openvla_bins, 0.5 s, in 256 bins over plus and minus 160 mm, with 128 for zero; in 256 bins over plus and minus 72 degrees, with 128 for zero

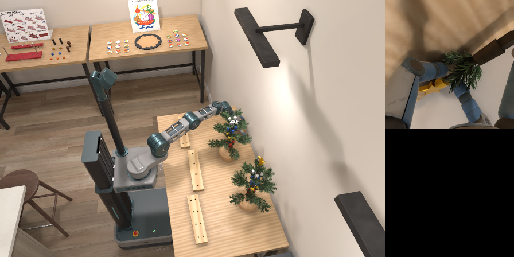R 359 -29 2140, 50 46 74, 83 -51 -24, 15, tips 0 -17 158, 124 0 138, 0 17 157, -124 0 138. Base. Camera 1665, -1 -63 -77

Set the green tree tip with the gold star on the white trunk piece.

128 127 129 128 128 128 6 128 134 128 128 128 128 128 124 128 128 128 128 128 128 128
